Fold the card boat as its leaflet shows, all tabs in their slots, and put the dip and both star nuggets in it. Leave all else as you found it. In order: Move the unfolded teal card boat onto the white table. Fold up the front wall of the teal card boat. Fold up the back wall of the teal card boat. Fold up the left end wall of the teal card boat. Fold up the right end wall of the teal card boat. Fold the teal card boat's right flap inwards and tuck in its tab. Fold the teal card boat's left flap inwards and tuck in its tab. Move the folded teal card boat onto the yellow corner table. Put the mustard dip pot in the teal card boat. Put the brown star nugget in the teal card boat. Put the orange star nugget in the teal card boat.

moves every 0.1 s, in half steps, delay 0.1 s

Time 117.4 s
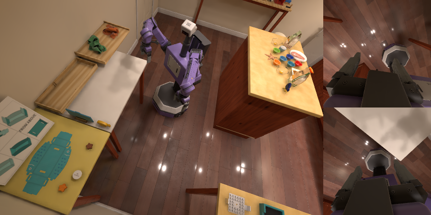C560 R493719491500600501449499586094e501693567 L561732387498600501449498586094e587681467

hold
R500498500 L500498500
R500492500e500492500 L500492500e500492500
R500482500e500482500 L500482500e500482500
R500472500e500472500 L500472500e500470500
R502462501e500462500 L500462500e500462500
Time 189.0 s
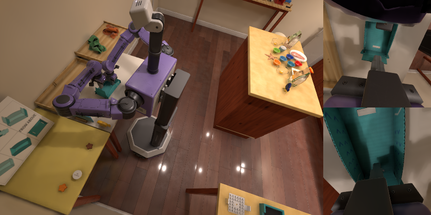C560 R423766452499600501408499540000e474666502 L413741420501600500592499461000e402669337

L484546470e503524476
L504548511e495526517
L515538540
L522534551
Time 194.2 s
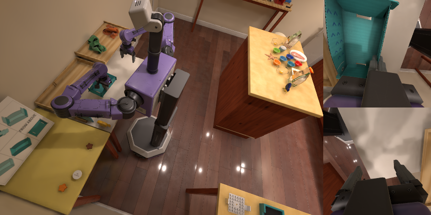C560 R456727489499600501408499540094e532657524 L424738415502600501592499461006e402668336

L450458381e540494367
L445462375e552502365
L441466371e565510363
L439472369
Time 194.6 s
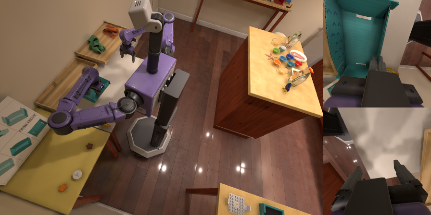C560 R456727489499600501408499540094e532657524 L415731396502600501592499460006e408666314

L439476369
L441482371
L443490370497498500500
L445500369497496500500
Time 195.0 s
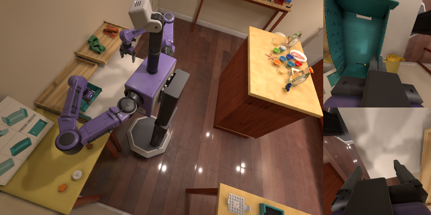C560 R456727489499600501408499540094e532657524 L405727375502600501592499460006e421669293

L446504367497494500500
L445504369497490500500
L443500368497486500500
L442498366498484499500
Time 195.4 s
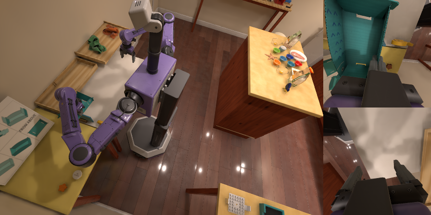C560 R456727489499600501408499540094e532657524 L396727354502600500593498464006e436674281

L440498365498486499500
L440502365498486499500
L442512366499488502500
L440520368499490502500
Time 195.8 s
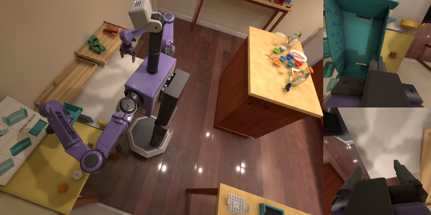C560 R456727489499600501408499540094e532657524 L386727332503600501596498472006e447678275

L442530372e524502491
L444536373e515498495
L446540370e507502498
L447540366
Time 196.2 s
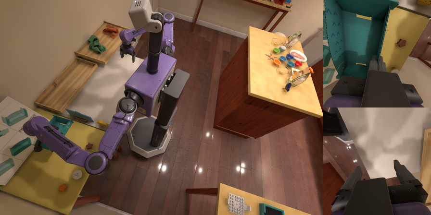C560 R456727489499600501408499540094e532657524 L377731311503600501597498475006e452679274

L450544369
L452550373
L458564394
L463578415
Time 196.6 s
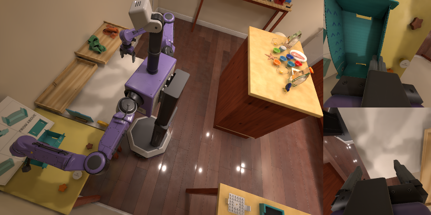C560 R456727489499600501408499540094e532657524 L369739290503600501597498475006e451679274

L474590442
L482594463
L490586481
L497570492
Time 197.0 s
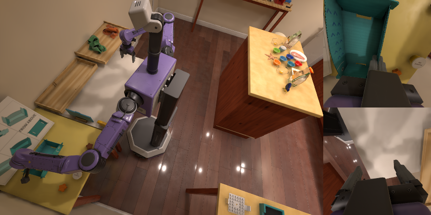C560 R456727489499600501408499540094e532657524 L364753281503600501597498475006e446679276

L500546497
L501528498
hold
hold
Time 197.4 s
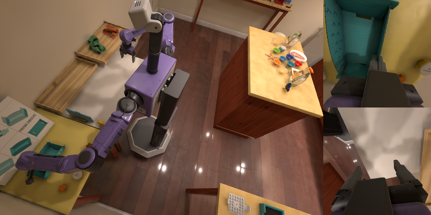C560 R456727489499600501408499540094e532657524 L364761280502600500597498475006e443678277

hold
hold
L500500500500500500540
hold
hold
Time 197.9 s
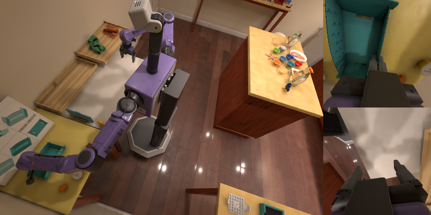C560 R456727489499600501408499540094e532657524 L364762280502600500597498475023e443678277

hold
L500494500500500500525
L500484500
L502464501
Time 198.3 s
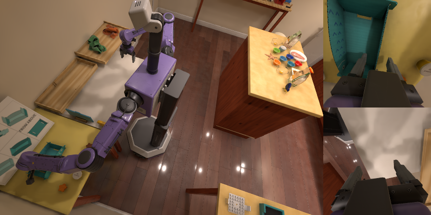C560 R456727489499600501408499540094e532657524 L364761280502600500597498475071e443678277

L506444500
L521434494
L545438489
L574454480
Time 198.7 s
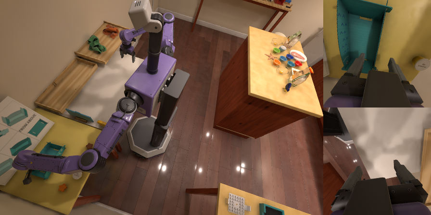C560 R456727489499600501408499540094e532657524 L365754280502600500597498475071e446679276

L600476468
L618494460
L626502456
L623504459
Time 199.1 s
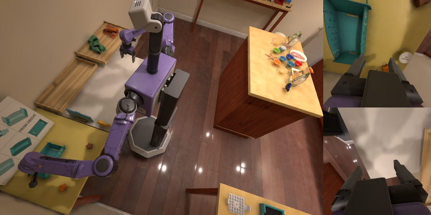C560 R456727489499600501408499540094e532657524 L379748276501600500597499475071e462683271

L614504464
L593504476
L570504484
L545502491
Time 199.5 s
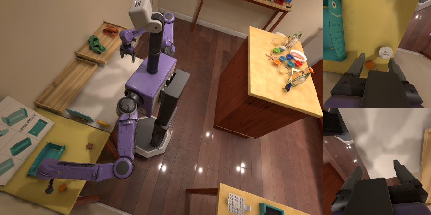C560 R456727489499600501408499540094e532657524 L398749270501600500597499475071e481686271

hold
hold
hold
hold
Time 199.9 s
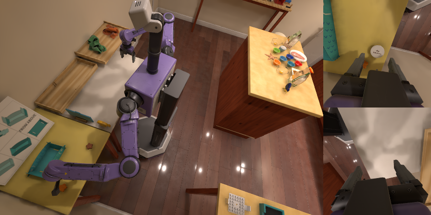C560 R456727489499600501408499540094e532657524 L403749269502600500597498475071e487686272

L502512501
L503528503
L505556504e502522504
L505578507e498530506
L503584508
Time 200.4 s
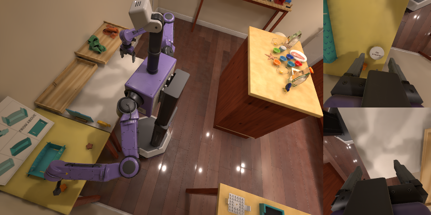C560 R456727489499600501408499540094e532657524 L404753269502600500597498475071e487687272

L502574507
L499552504
L499530502
hold
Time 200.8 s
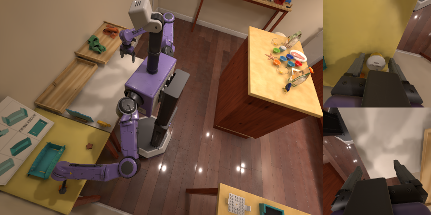C560 R456727489499600501408499540094e532657524 L404766270502600500597498475071e485691273

hold
hold
L500500500500500500472
hold
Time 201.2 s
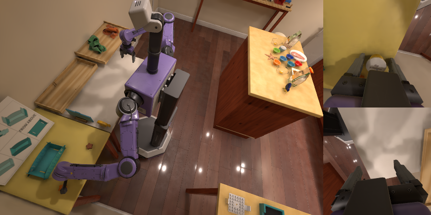C560 R456727489499600501408499540094e532657524 L404767270502600500597498475071e485691273

hold
hold
L500498500
L497488500
L494472500
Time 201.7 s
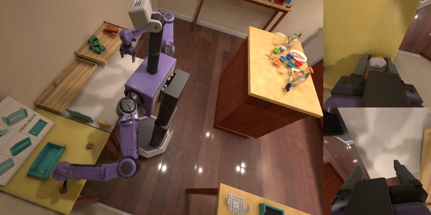C560 R456727489499600501408499540094e532657524 L404767270502600500597498475051e485691273

L488446505e495486496
L478426510e487480494
L461416517e473478492
L446420525e453476490
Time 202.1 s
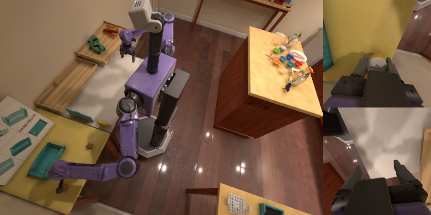C560 R456727489499600501408499540094e532657524 L401758271502600500597498475051e484689272

L423440533e423474491
L401462540e400476495
L385480546e384476502
L379490550
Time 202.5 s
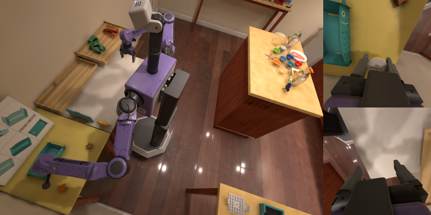C560 R456727489499600501408499540094e532657524 L388749276503600500597498475051e474685271

L374498549
L373502548
L378502545
L392498541
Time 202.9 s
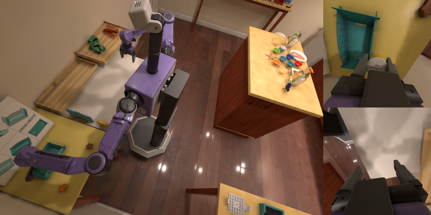C560 R456727489499600501408499540094e532658524 L368748284503600501597497475051e452680274

L418496532
L446496522
L471498512
L488498505499500502500
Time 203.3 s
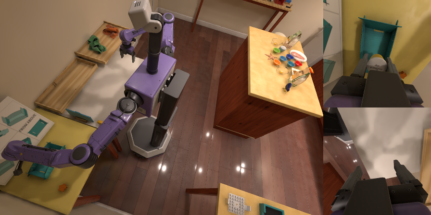C560 R455727489499600501408499540094e532658524 L355748290503600500597498475051e437676280

hold
hold
L500500500
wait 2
L502514501
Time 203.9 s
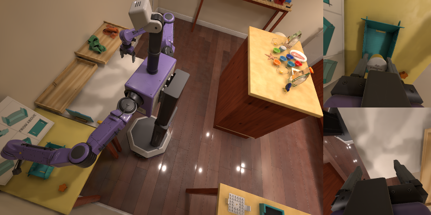C560 R456727489499600501408499540094e532658524 L354748290502600500597498475051e435676281

L502530504
L501556508500498500500
L499576507
L499580504
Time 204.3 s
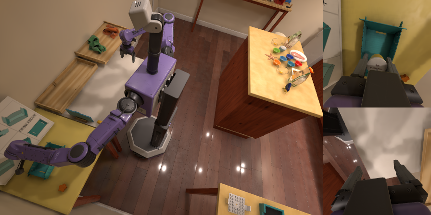C560 R456727489499600501408499540094e532658524 L354754291502600500597498476051e434676282

L500570500
L501548498
L502528501
L503514500
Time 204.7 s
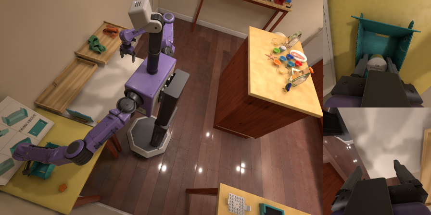C560 R456727489499600501408499540094e532658524 L353765291502600500597498476051e430676285

hold
hold
hold
L500500500500500500514
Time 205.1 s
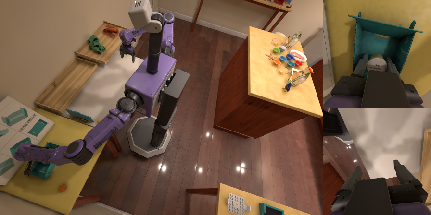C560 R456727489499600501408499540094e532658524 L354766291502600500597498476051e430677285

L502500501500500500507
L502498501
L502486501
L502472501
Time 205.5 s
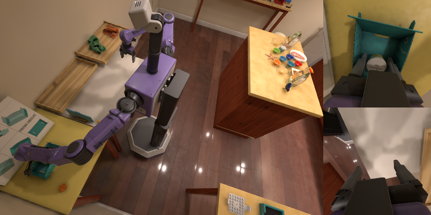C560 R456727489499600501408499540094e532658524 L354766291502600500597498476058e430677285

L500444503
L503422505
L516410512500498500500
L537416519500496500500
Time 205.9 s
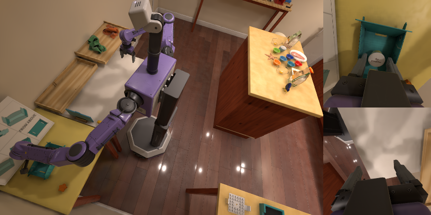C560 R456727489499600501408499540094e532658524 L354757292502600500597498476058e433676283

L566442531500492500500
L590468539498488499504
L608492547500484497500
L618502548501484498500
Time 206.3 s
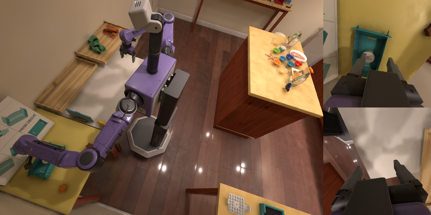C560 R456727489499600501408499540094e532658524 L365747297501600500598499481062e444679277

L621502550501484498500
L624498553501484498500
L626498557501482498500
L627500558500484497500
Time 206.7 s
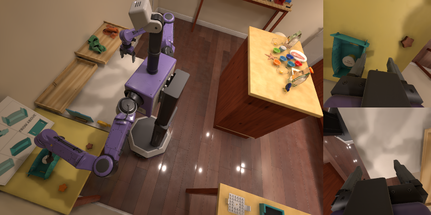C560 R456727489499600501408499540094e532658524 L384747305501600500600499490062e460683272

L621502556500484497500
L612504548500486497500
L589504535501488498500
L563504526
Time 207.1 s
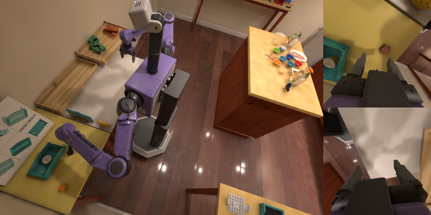C560 R456727489499600501408499540094e532658524 L404748314501600500600499499062e474685271

L535504515
hold
L506502502
hold
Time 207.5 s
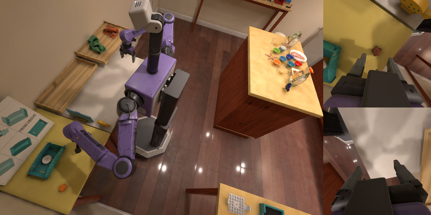C560 R456727489499600501408499540094e532658524 L409748316501600500600499501062e480685271

hold
L501512498
L501528496
L502556491498502499500
L502576489500504500500
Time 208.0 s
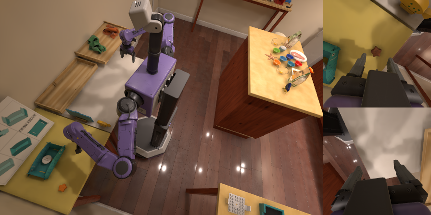C560 R456727489499600501408499540094e532658524 L410750316502600501600498501062e481685271

L504582490500506500500
L505574491
L502554494
L500534497
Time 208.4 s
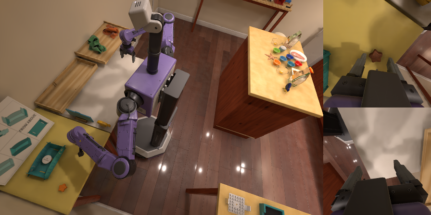C560 R456727489499600501408499540094e532658524 L410762314502600500600498499062e479686271

hold
hold
hold
L500500500
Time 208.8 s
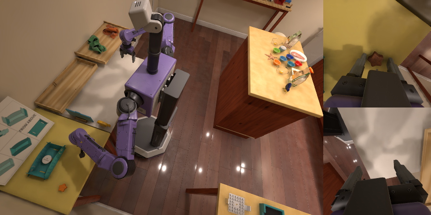C560 R456727489499600501408499540094e532658524 L410767314502600500600498499062e479687271

hold
hold
L500500500500500500471
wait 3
L499494502
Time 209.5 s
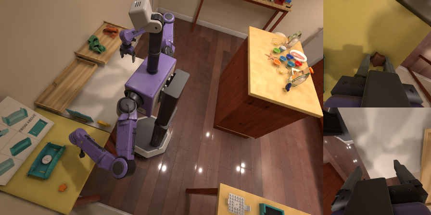C560 R456727489499600501408499540094e532658524 L410767314502600500600498499041e479687271

L497484500500500500493
L489462498
L480434496
L464418492500502500500
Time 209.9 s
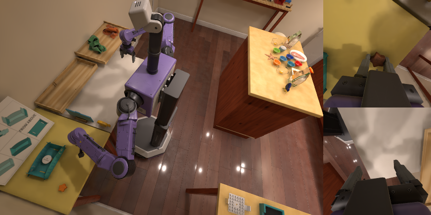C560 R456727489499600501408499540094e532658524 L409763314502600500600498499040e479686271

L448414489500504500500
L427428486498508499500
L405448481498512499500
L387470478500514500500
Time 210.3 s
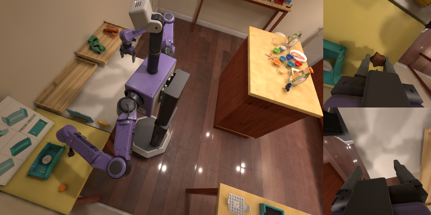C560 R456727489499600501408499540094e532658524 L400750312502600500600498496040e474684270

L375488478500516500500
L371498480502518501500
L370502479499518502500
L374500477500518503500
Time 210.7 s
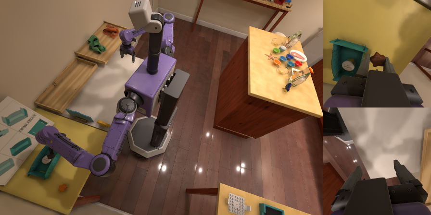C560 R456727489499600501408499540094e532658524 L380748308503600501599497486040e457681272

L382500476500516503500
L399500478499514504500
L425498482
L454498489497506503500
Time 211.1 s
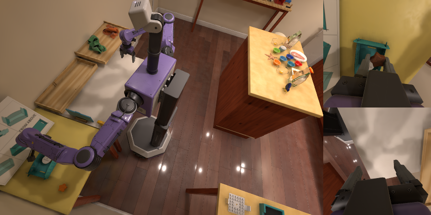C560 R456727489499600501408499540094e532658524 L361748305503600500597497478040e441677278

L477498496
L491500498
hold
hold
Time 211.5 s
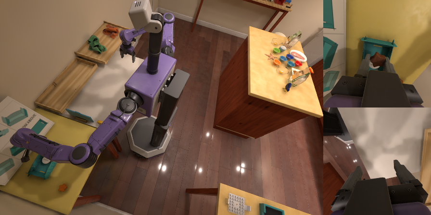C560 R456727489499600501408499540094e532658524 L357748304502600499597498476040e436676281

hold
L501514498
L503532497
L500560494
L499580492
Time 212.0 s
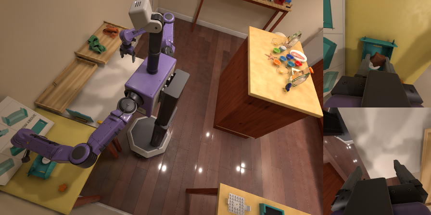C560 R456727489499600501408499540094e532658524 L357750304502600499597498476040e436676281

L498584493500502500500
L497574495
L498550499
L501530498
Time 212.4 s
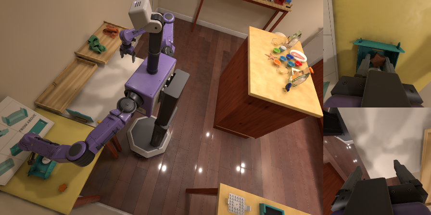C560 R456727489499600501408499540094e532658524 L357763303503600500597497475040e432676283

L500512500502500501500
hold
hold
hold
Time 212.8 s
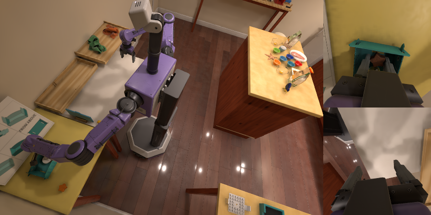C560 R456727489499600501408499540094e532658524 L357766302502600500597498475040e431677284

L500500500500500500515
L500500500500500500512
hold
hold
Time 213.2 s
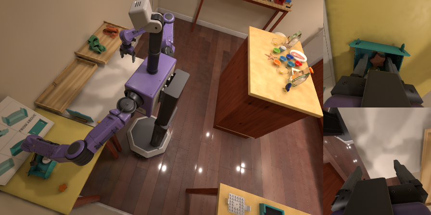C560 R456727489499600501408499540094e532658524 L357766302502600500597498475053e431677284

L500498500
L502486501
L502468501
L504440501
L507416498
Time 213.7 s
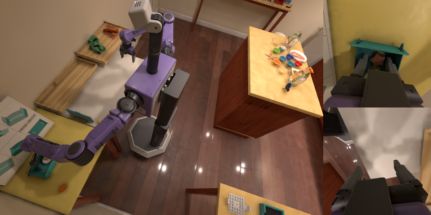C560 R456727489499600501408499540094e532658524 L357765302502600500597498475052e432676284

L516410482498496499500
L527420460497492500500
L545448428496486499500
L560474401496480499510
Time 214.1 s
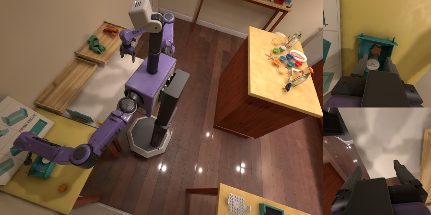C560 R456727489499600501408499540094e532658524 L359751300502600500597498477052e438677280

L570494383496478499500
L574502379496476499500
L576504377494476500500
L580502379494478500500
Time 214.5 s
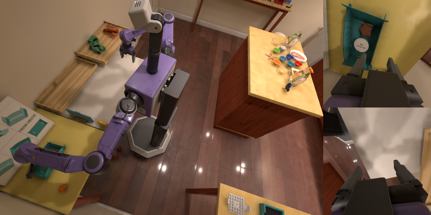C560 R456727489499600501408499540094e532658524 L369748283502600498599498488062e452681274

L579502383494478500500
L574502392496480499500
L557502414496484499500
L540504439496488499500
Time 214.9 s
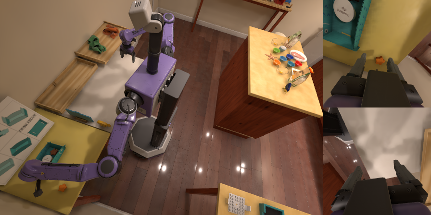C560 R456727489499600501408499540094e532658524 L382748263502600495600498501062e465685271

L522504466
hold
hold
hold
